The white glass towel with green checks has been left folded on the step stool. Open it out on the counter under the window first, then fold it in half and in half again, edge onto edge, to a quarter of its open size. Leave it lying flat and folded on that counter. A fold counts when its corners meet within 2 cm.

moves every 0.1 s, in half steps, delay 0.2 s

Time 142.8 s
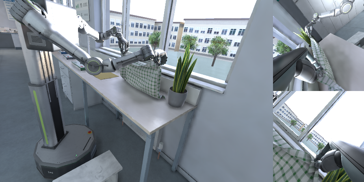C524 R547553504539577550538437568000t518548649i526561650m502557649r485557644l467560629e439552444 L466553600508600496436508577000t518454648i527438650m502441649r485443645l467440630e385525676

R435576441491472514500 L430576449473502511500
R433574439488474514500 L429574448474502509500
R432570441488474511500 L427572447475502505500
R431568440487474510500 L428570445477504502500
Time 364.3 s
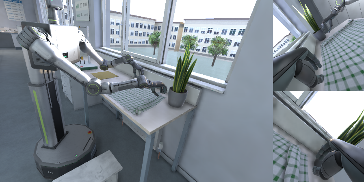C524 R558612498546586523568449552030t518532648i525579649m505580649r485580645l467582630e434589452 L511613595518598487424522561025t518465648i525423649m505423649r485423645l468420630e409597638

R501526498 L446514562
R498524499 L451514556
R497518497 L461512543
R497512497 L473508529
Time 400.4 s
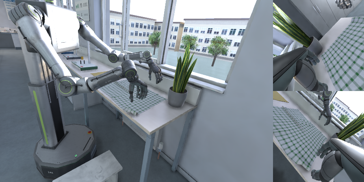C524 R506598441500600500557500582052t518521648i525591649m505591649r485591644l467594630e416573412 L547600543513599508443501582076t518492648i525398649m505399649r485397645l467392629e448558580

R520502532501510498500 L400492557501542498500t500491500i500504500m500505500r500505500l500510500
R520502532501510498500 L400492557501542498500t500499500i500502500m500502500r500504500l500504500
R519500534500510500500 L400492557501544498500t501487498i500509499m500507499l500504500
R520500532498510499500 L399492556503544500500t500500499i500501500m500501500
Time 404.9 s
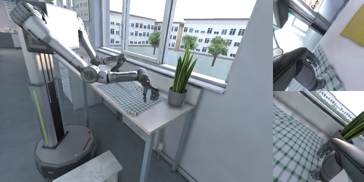C524 R534620480501600501577499564052t518521648i525591649m505591649r485591644l467594630e432565448 L453620586519594471576505565052t518480648i525410649m505410649r485409645l467406630e386584631

R496514499 L498514499
hold
hold
L498498499
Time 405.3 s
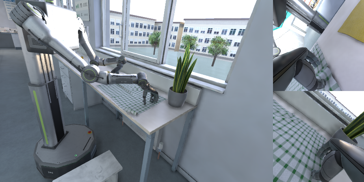C524 R534625480501600501576499565052t518521648i525591649m505591649r485591644l467594630e432564448 L453625586519594471576504565052t518480648i525410649m505410649r485409645l467406630e386586628

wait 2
R498500499 L497502497
R498502499 L497504497
R498504499 L497506497
R497504497 L498506499
R496502499
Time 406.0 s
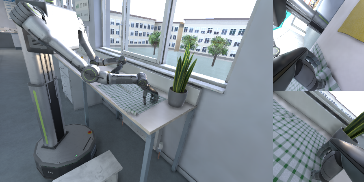C524 R534625480501600501576499565052t518521648i525591649m505591649r485591644l467594630e432564448 L453626586519594471576504565052t518480648i525410649m505410649r485409645l467406630e385586628

R496500499
hold
hold
R497500497 L498500499
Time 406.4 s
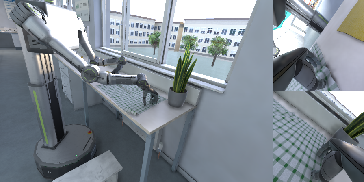C524 R534626480501600501576499565052t518521648i525591649m505591649r485591644l467594630e432564448 L453627586520594471576504565052t518480648i525410649m505410649r485409645l467406630e385586627

R497504497 L498502499
hold
L497500497
hold
hold
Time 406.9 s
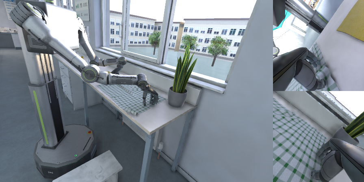C524 R534627480501600501576499565052t518521648i525591649m505591649r485591644l467594630e432564448 L453627586520594471576504565052t518480648i525410649m505410649r485409645l467406630e385587627

R497500500 L498500499
R497502500 L498502499
R497502500
hold
hold
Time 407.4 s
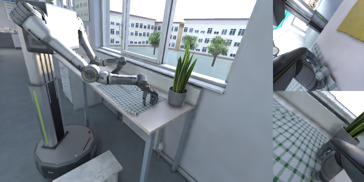C524 R534628480501600501576499565052t518521648i525591649m505591649r485591644l467594630e433564448 L453627586520594471576504565052t517479648i525410649m505410649r485409645l467406630e385587627

R497500497 Lt501500499
R497502497
hold
Lt502500500
hold
Rt499500500 Lt502499501
hold
Rt499502500i500499500m500499500r500499500l500499500 Li500501500m500501500r500502500l500501500
Rt500505500i500495500m500495500r500496500l500496500 Lt500496500i500504500m500504500r500506500l500505500
Lt500495500
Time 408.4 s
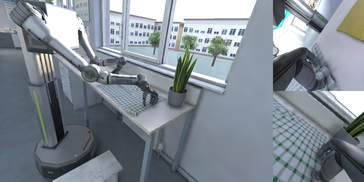C524 R534628480501600501576499565052t518521648i525591649m505591649r485591644l467594630e433564448 L453627586520594471576504565052t518479648i525410649m505410649r485409645l467406630e385587627

Ri500496500m500495500r500496500l500496500 Li500504500m500504500r500506500l500505500
Rt500505500i500496500m500495500r500496500l500496500 Lt501495500i500504500m500504500r500506500l500505500
Ri500496500r500496500l500496500 Lt501495500m500504500r500506500l500505500
Rt500505500i500496500m500495500r500496500l500496500 Lt501495500i500504500m500504500r500506500l500505500
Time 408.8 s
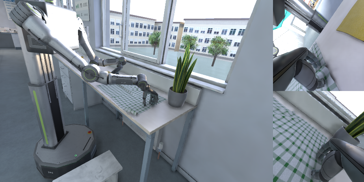C524 R534628480501600501576499565045t518523648i525586649m505585649r486587644l467589630e433564448 L453627586520594471576504565045t517476648i525413649m505414649r485416645l467412630e385587627

Rt499506500i500496500m500495500r500496500l500495500 Lt501494500i500504500m500504500r500506500l500505500
Ri500496500r500496500l500495500 Lt501494499i500504500m500504500r500506500l500505500
Rt500507499i500496500m499495500r500496500l500495500 Lt501494499i500504500m500504500r500506500l500505500
Rt500507499i500496500m499495500r500496500l500495500 Lt501495500i501505500m500504500r500506500l500505500
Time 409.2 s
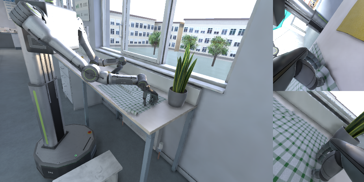C524 R534628480501600501576499565037t518525649i525580649m505579649r486581644l467583630e433564448 L453627586520594471576504565036t517472648i524417649m505419649r485424645l467419630e385587627

Rt500507499i500496500m500495500r500496500l500494500 Lm500504500r500506500l500505500
Ri500496500m500495500r500496500l500494500 Lt500497501i500506500m500504501r500506500l500505500
Rt500505500i500495500m500495500r500496500l500494500 Lt500496500i500506500m500504500r500506500l500505500
Ri500495500m500495500r500496500l500494500 Lt500495500i500507500m500505500r500506500l500505500
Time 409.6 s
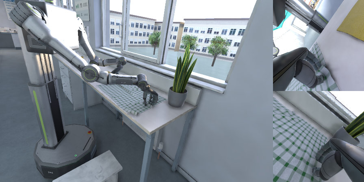C524 R534628480501600501576499565026t518531648i525575649m505573649r486576644l467577630e433564448 L453627586519594471576505565027t518466648i525420650m505424649r485431645l467425630e385587627

Rt500505500i500495500m500495500r500496500l500494500 Lt500494500i500508500m500506500r500506499l500505500
Rt500506500i500495500m500495500r500496500l501494500 Lt500495500i500509499r500506499l500505500
Rt500506500i500495500m500495500r500496500l501494500 Lt500495500i500510499m500505500r500505500l500505500
Rt500507500i500495500m500495500r500496500l500494500 Lt500494500i500510499m500506500l500505500
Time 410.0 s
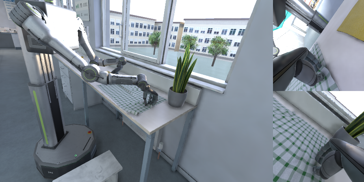C524 R534628480501600501576499565017t518534648i525570649m505567649r486571644l467569630e433564448 L453627586519594471576505565016t518460648i525424651m505431649r485438645l467431630e385587627

Rt500507500i500495500m500495500r500496500l500494500 Lt500494500i501508499l500505500
Rt500508500i500494500m500495500r500496500l500495500 Lt500494500i500510499m500505500l500505500
Rt500508499i500494500m500495500r500496500 Lt500494500i500509499m500506500
Rt500509499i500494499r500496500 Lt500494500i500509499
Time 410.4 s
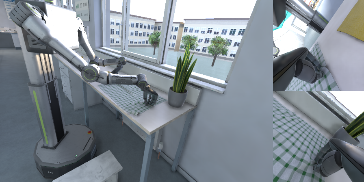C524 R534628480501600501576499565006t518539649i525564650m505561649r486567644l467562630e433564448 L453627586519594471576505565002t518454648i525432650m505437649r485442645l467437630e385587627

Rt500510499r500496500 Lt500492499i500510498m500505499
Rt500507498i500497499r500495500 Lt502480493i499514495m500505497
Rt502522493i499489496m501494497r500495500 Lt504465484i498522491m500510494
Rt504536485i498481492m501490495 Lt506454476i497528488m501514492
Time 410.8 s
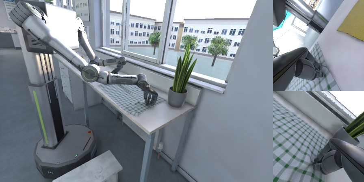C524 R534627480501600501576499565000t518541650i525560650m504559650r486562645l467560630e433564448 L453627586519594471576505565000t517454650i525436651m505440651r485442645l467440630e385587627

Rt506546477i497476488m501487492
Rm501488493
Rt507543478
hold
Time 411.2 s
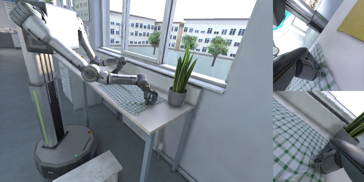C524 R534628480501600501576498565000t517545648i526559649m508558649r486557644l467560630e433564448 L453627586519594471576504565000t517452649i526438650m504441650r485442645l467440630e385587627

hold
R497504497
Ri496477489
hold
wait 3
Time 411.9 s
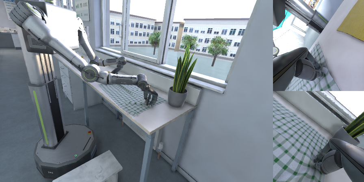C524 R534628480501600501576498565000t515547648i526558649m503558649r486557644l467560630e433564448 L453627586520594471576504565000t517452649i526438650m504441650r485442645l467440630e385587627

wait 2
R494494498 L498494499
R493482499 L500482497
R493466502 L501468496
R495452503 L502456494t505462482i497523490m502511494
R492446504 L501450493t504469487i497519492m501509495
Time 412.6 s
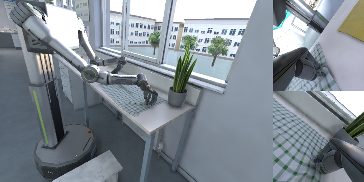C524 R534626480501600501576499564000t515547648i526558649m503558649r486557644l467560630e432564448 L453626586519594471576504565000t517451649i526437650m504440650r485442645l467440630e385586627

R492448504 L501450493t503476491i498515494m501507496
R492454504 L502456494
R494464501 L502464494
R496478499 L501478496
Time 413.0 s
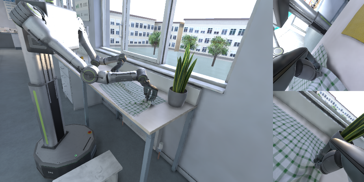C524 R533617481501600501576498564000t515547648i526558649m503558649r486557644l467560630e431566448 L454617585520594471576504565000t517451649i524436651m504439650r485442645l467440630e388585629

Li498516494
hold
hold
hold
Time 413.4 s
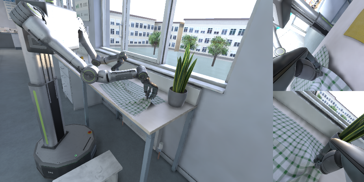C524 R532614481501600501576498565000t515547648i526558649m503558649r486557644l467560630e431566448 L454614584520594471576504565000t517451649i526436651m505439650r485442645l467440630e389583631

R494490495 L494490495499498502500
R492480491 L491482489
R487466484498498499500 L483468483497496503500
R482454477497498497500 L478456476496494505500
R478444474496500499500 L475446471495490506500
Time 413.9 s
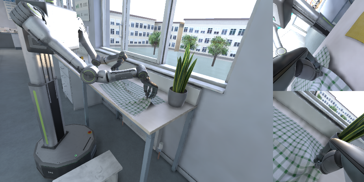C524 R532612480501600501576498565000t515547648i526558649m503558649r486557644l467560630e431566448 L454612584519594471575505566000t517451649i525436651m505439650r485442645l467440630e389583631

R477440471496500499500 L473440467495490506500t503475490i498517493m501509496
R477438471496500499500 L471438466495490506500t503471488i498520493m501510496
R477438468496500499500 L470438464492490506500t504467486i498522492m501511495
R475438464496500499500 L470438462491490508500t505463483i497524490m501513494
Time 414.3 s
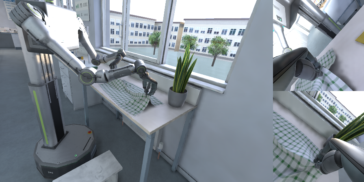C524 R529603476503600498576499565000t515547648i526558649m503558649r486557644l467560630e429568445 L449603579518594470571509570000t517451649i525436651m505439650r485442645l467440630e388582633

R475438458496500499500 L468440457489492509500t504460480i495525489m501514493
R473438454497500497500 L467438452488494511500t505456477i492524489m501515492
R473436449497500497500 L467438446485496511500
R472438446495500496500 L467438443484496513500t506459480i497525489m498513493
